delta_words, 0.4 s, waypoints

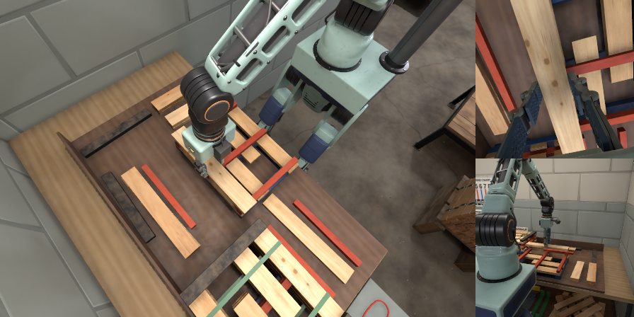R -20 588 251, 1 100 1, 73 -1 69, 44. Base. Camera 1535, 8 91 42, 100 -8 0

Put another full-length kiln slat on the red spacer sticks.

R down 6 away 1 tipaway 0 close 9 B500500500
